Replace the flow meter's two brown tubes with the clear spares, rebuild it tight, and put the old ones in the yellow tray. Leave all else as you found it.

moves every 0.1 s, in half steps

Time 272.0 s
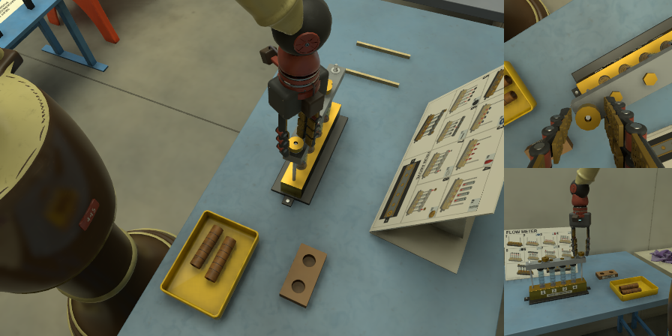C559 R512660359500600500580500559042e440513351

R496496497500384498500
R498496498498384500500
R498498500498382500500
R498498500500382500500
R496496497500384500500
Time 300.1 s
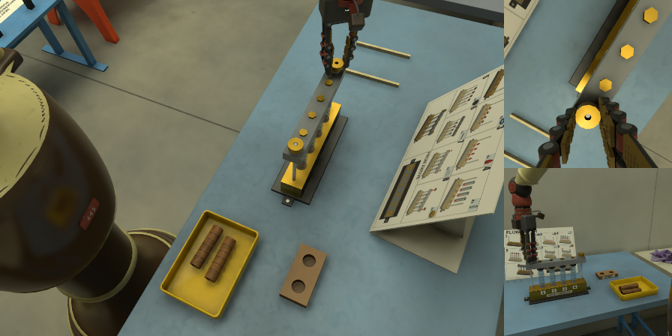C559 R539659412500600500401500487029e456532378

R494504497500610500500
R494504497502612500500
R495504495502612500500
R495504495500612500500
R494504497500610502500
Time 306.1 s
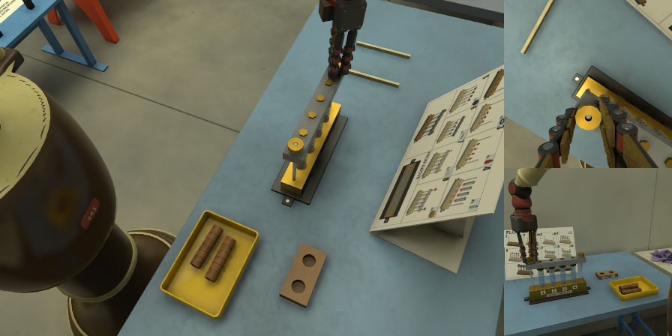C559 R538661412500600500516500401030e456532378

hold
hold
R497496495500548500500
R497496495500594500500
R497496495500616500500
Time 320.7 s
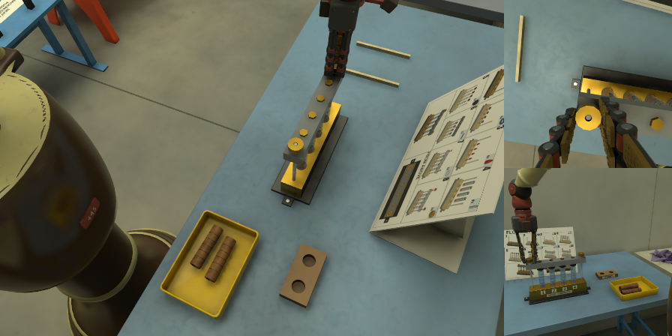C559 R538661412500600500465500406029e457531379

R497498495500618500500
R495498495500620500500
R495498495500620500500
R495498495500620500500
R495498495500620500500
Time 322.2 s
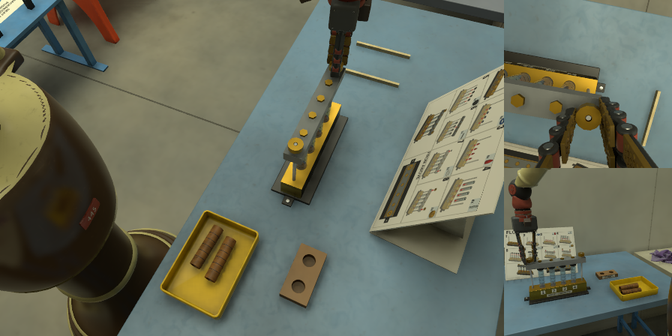C559 R539661412500600500524500597029e457531379

R494498497500618500500
R494498499502618500500
R496498499502620500500
R496498497502620500500
R496498497500618500500
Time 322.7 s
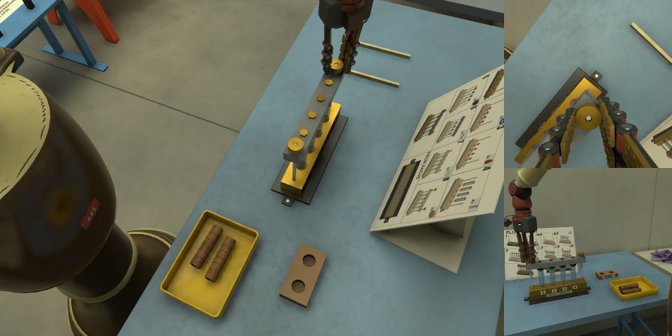C559 R538661412500600500596500528029e457532379

R496498497500618500500
R496498497500620500500
R496498497500620500500
R496498497500610500515
R496498497500572500513
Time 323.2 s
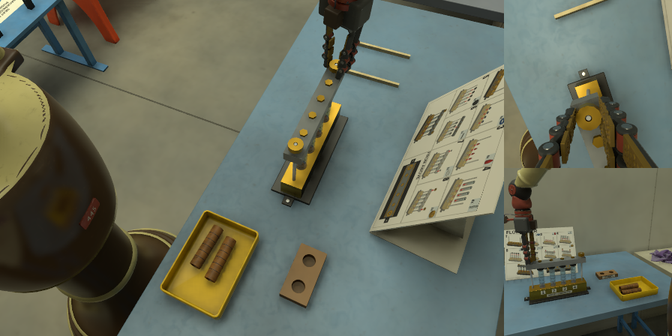C559 R538661412500600500573500432029e457532379

R496498497500530500500
hold
hold
R496496497
hold
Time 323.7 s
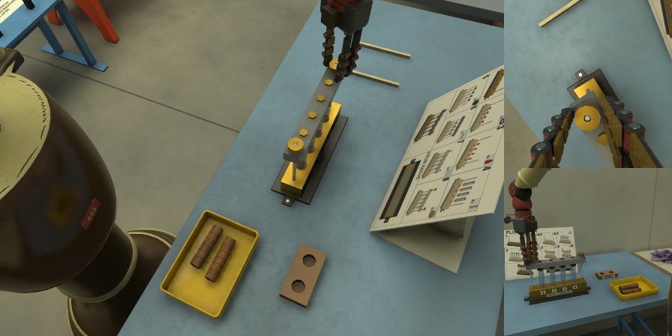C559 R538662411499600500556500417043e457532379

hold
R496494499500494500500
R498496500500456500500
R498496498500412500500
R496496497500388500500
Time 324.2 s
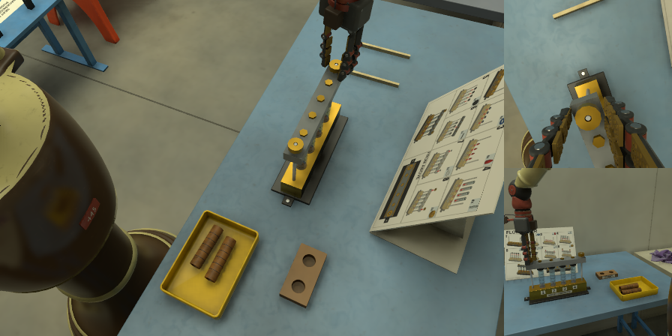C559 R538662412499600500579500438042e457532379

R496494497500386500500
R496494499500386500500
R496496499500384500500
R496496499500384500500
R496496497500384500500
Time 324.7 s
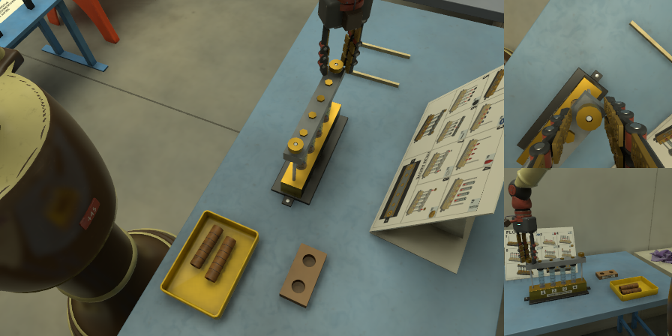C559 R538661412500600499597501526042e457532379

R498496498500386500500
R498496498500386500500
R496496497500384500500
R496500497500384500500
R498496498500384500500
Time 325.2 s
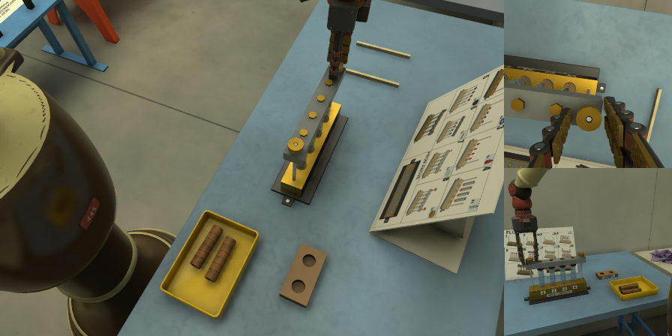C559 R538661412500600500517501598042e457531379

R498496498500386500500
R498496500500386498500
R496496499500384498500
R496494499500384500500
R496494497500386500500
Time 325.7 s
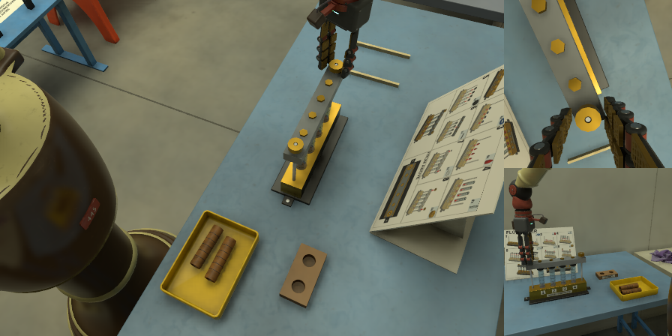C559 R538661412500600500425500566042e457531379

R496496497500386500500
R496498497500384498500
R496496499500384498500
R496496499498386500481
R496496499498386500500
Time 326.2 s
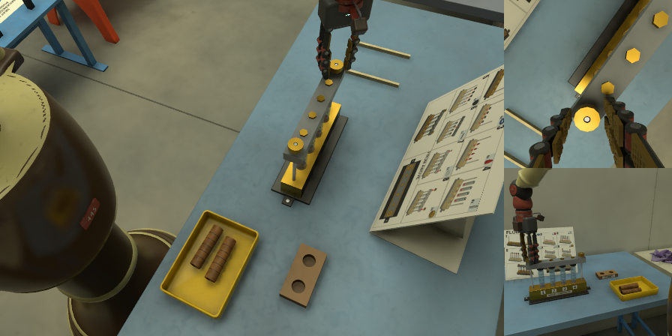C559 R538661412500600500405500469042e457531379

R498496500500392500500
R505496493500428498500
hold
hold
hold
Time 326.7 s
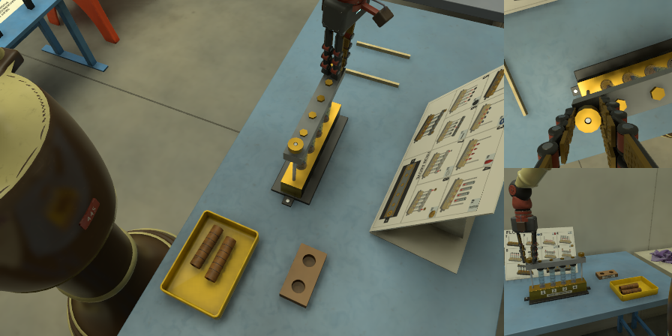C559 R539662411499600500432500426030e458532379

R492494501500500498500
hold
R492494499500500500493
R492494499500502500504
hold
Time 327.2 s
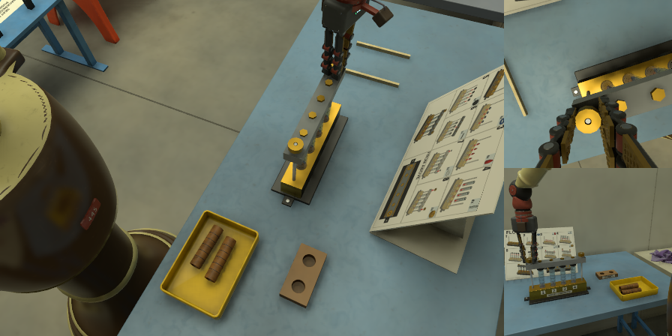C559 R539662411500600500433500426029e457531379

hold
R492494501502540500490
R492494501502578500500
R492494501502598500500
R492494501502600500500
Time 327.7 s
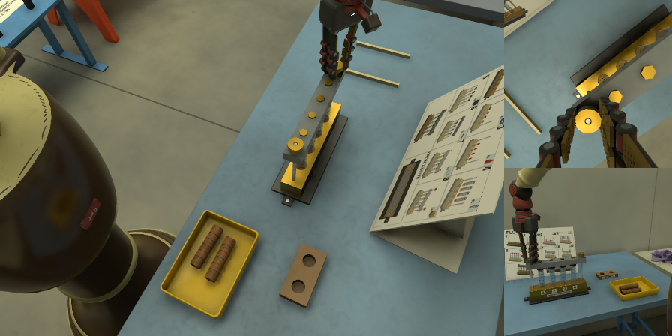C559 R539662411500600499408500460029e457531379

R496496499500500500500
hold
hold
hold
hold
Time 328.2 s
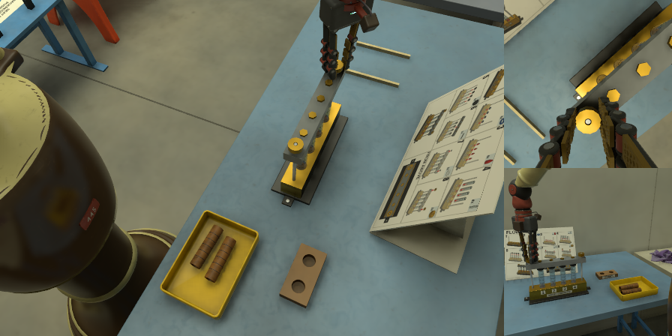C559 R539661411500600499408500460028e457532379

R496502501502504498500
R496502501502526498500
R496502501502548500500
R496502501502560500500
R496500501502560498500
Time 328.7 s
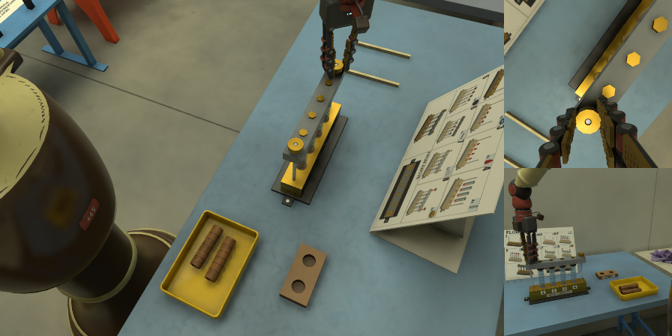C559 R539661411500600498402500479028e458532379

R498500502502542498500
hold
hold
hold
R500500502502540498500
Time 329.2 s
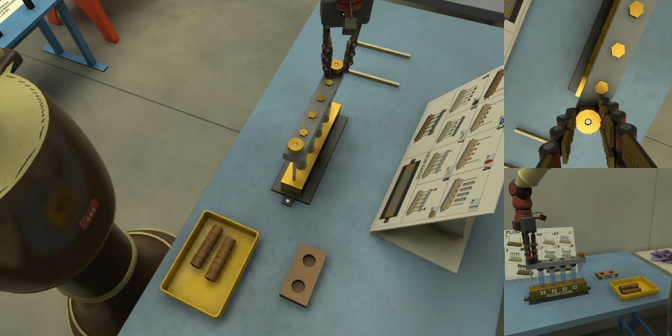C559 R539661411500600499400500502028e458532379

R500502502502578498500
R500502502502596498500
R502502502502596498500
R502502500502596498500
R504502501500596498500
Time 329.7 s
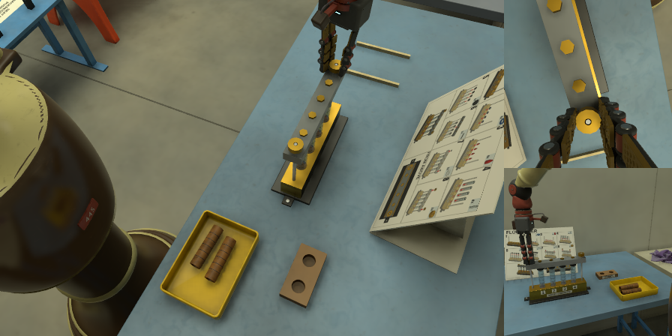C559 R538661411499600499429500570028e458532379

R504502499500598498500
R506502499500598498500
R507502497500598498500
R507502495500598498500
R507502495500598498500
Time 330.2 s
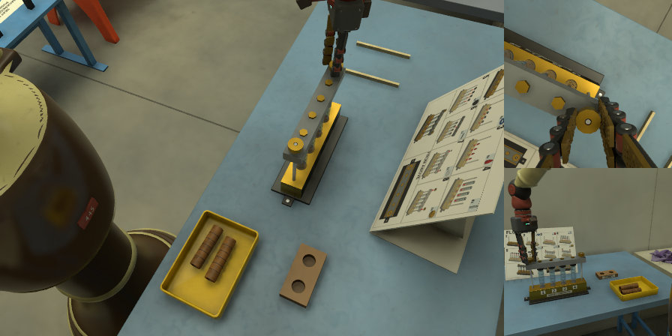C559 R537661412498600499497501600028e458533379

R507502493500598498500
R508502491499596496500
R506502491498596498500
R506502489498598498500
R504502489498598498500
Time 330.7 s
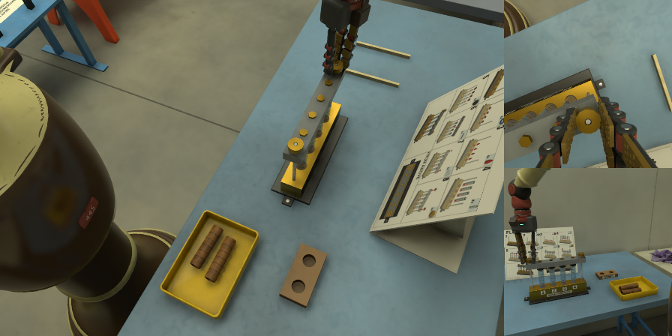C559 R538661413498600501578501562028e458533379

R504502487498598498500
R502502486498598498500
R500502486498600498500
R496496497500500500500
hold
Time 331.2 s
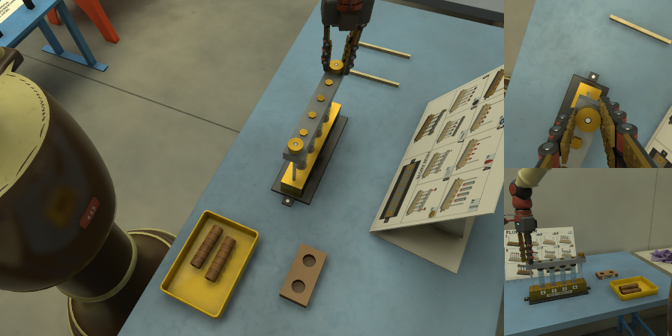C559 R539661412499600502600501506029e458532378

hold
R496494499
hold
hold
R496494499500504500500
R496494499500524500500
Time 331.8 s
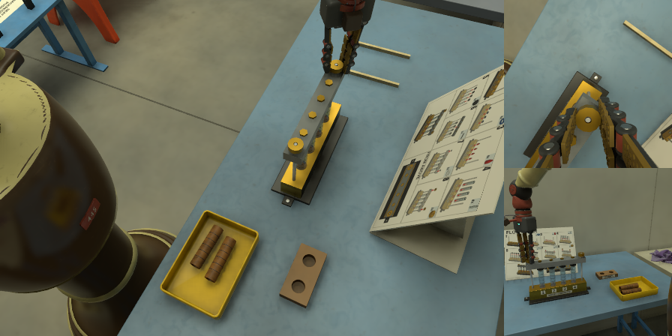C559 R538661412498600502599501516028e458532378

R496494499500548500500
R496494499500562500500
R496494499500564500500
R496494499500544500500
hold
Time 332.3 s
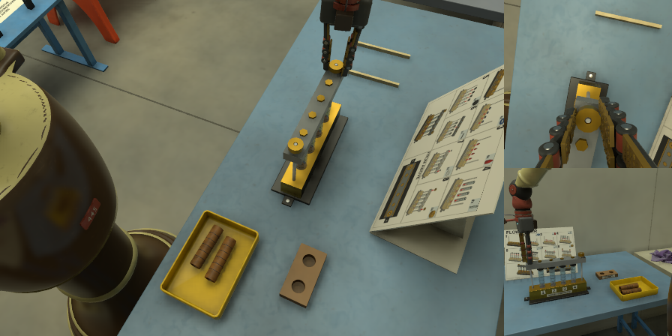C559 R539661413500600502597501477029e457531379

R494494499502510500500
hold
hold
R496496497500500500500
hold
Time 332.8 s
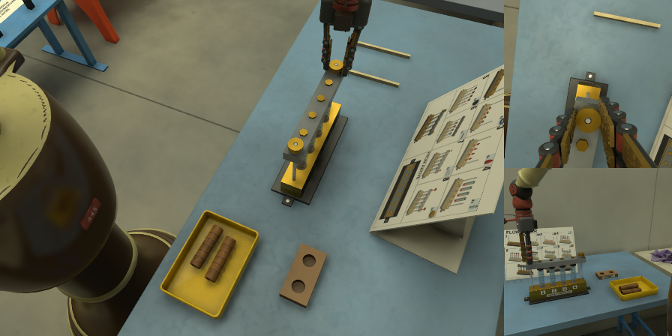C559 R539661413500600502597500477029e457531378

hold
hold
R496496499500502500515
hold
hold
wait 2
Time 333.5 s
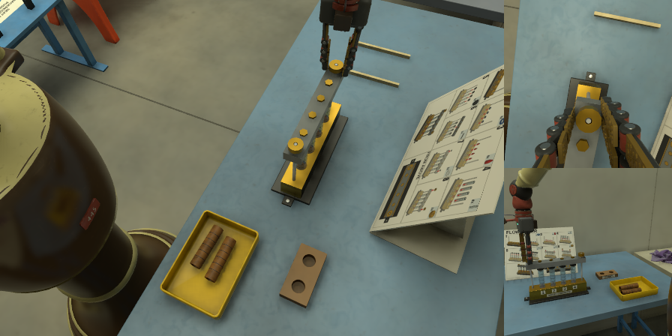C559 R539661413500600502597500477038e457531378

hold
hold
hold
R496494497
R496476497500504500500
R494456499
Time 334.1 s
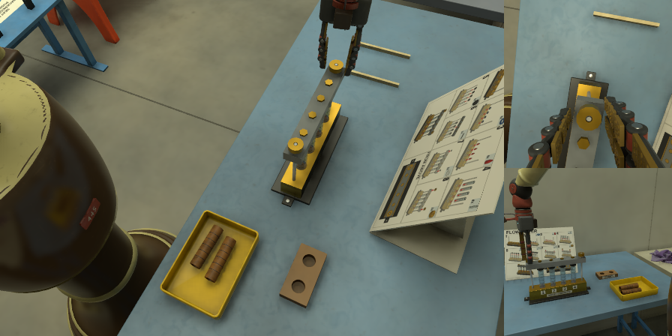C559 R539659413500600502597501475044e457530378

R490446488500470500505
R483454473500426500500
R474470451498398498500
R467486433498392498500
R462494426498392498500
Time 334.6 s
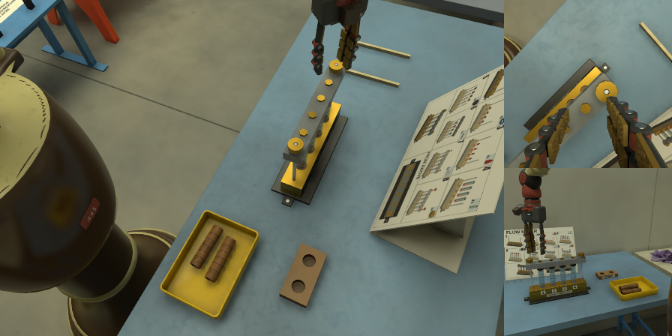C559 R533652402500600502589499545049e452520373

R462496426498392500497
R462496426498390500500
R462498426498390500500
R462498426498392498500
R462498426498392498500
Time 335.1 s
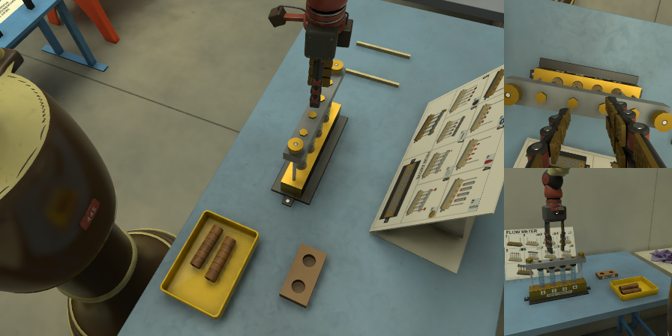C559 R524652383501600502513498599046e447512363

R462496426498392500500
R463496424498392500500
R464498427498392500500
R462498426496392499500
R466496437496404499500
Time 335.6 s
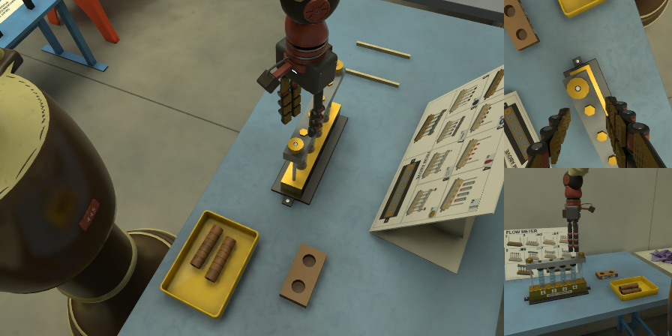C559 R515652367500600501433499574046e442507354

R473496448498424500500
R483498469498454500500
R492498486498480500500
hold
hold
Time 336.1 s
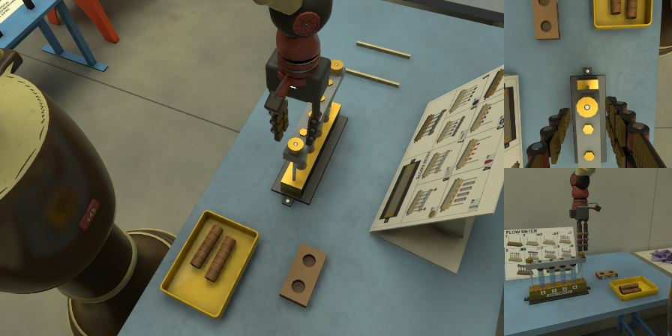C559 R512652360500600500410500544046e441505351

R498508502
R500522502500502500477
R500536500
R500540498
R496526497
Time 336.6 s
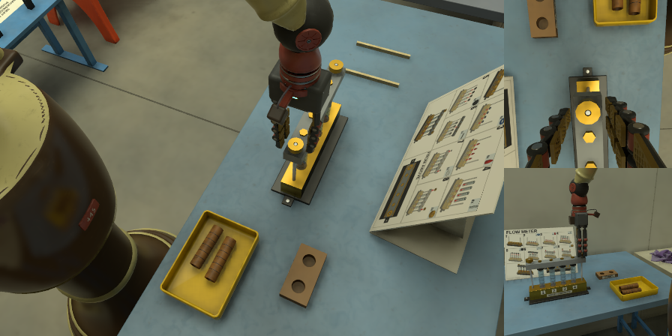C559 R513660360500600500411500545045e444509352

R496508499
hold
hold
hold
hold
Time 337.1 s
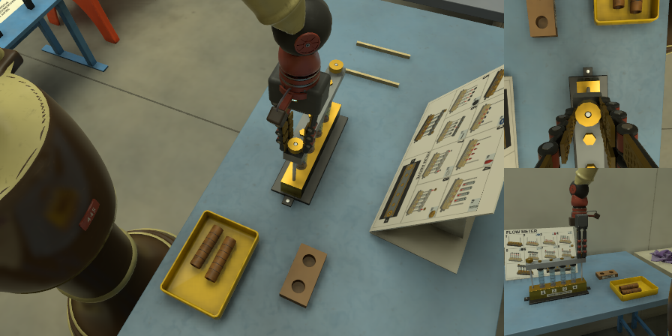C559 R513660360500600500411500545030e445510352

R494496499500540500490
R494496499502578500500
R494496499502598500500
R494496499502596500500
R492496501502576502500
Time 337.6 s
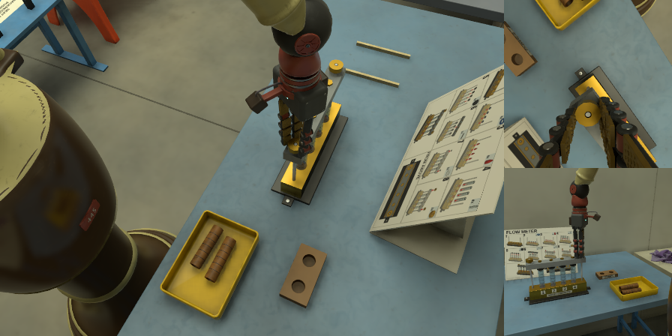C559 R513661360501600500457500590029e445510352

R491496503502552502500
R491496503502540502500
R491496503502536500500
R491496503502536500500
R491496505502536502500
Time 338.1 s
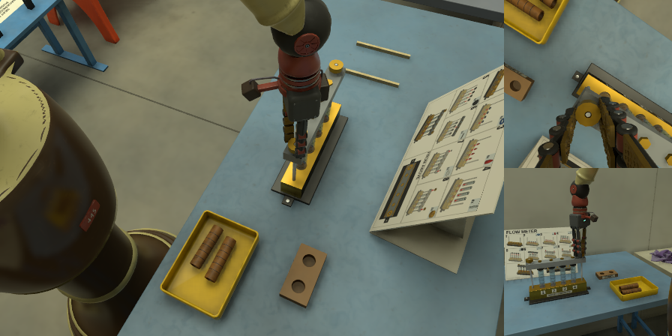C559 R513661359501600499489501599029e444510352

R496496499500494500500
hold
hold
hold
hold
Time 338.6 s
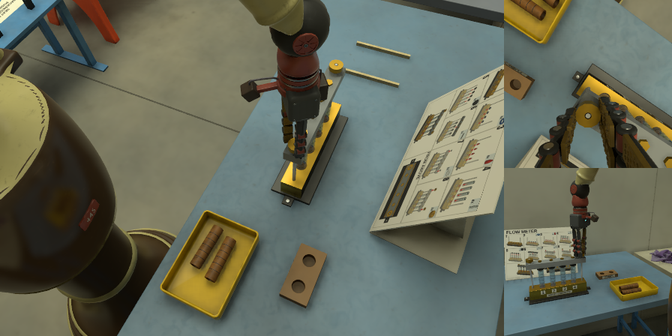C559 R513661359501600499483501599029e444510352

R500496500500524500500
R500496500500548500500
R500496500500560500500
R500496502500562498500
R500496502500564498500
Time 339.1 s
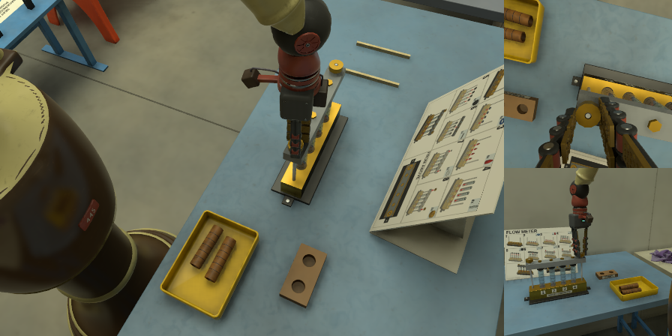C559 R513661359501600499524501597029e445510352

R500496502500564498500
R500496502502564498500
R500496502502560498500
R500496502502540498500
hold
